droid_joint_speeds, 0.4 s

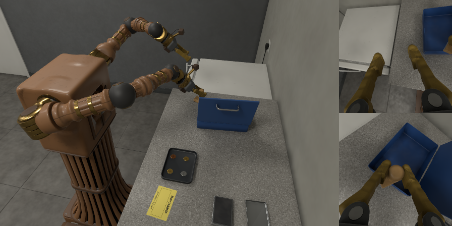R joints 109 -14 72 64 73 49 63, 580 219 158, 64 37 -67, 50 -87 0, 20. L joints 149 73 56 126 70 81 68, 472 386 268, 70 24 -67, 32 -95 -1, 50. Torso joints 400. Camera 655 -760 814, -18 76 -63, 97 23 -1

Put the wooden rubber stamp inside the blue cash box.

[-0.36, -0.16, -0.12, -0.44, -0.01, -0.28, -0.31, 1.00, 0.00, 0.00, 0.00, 0.00, 0.00, 0.00, 0.00, 0.50, 0.000]
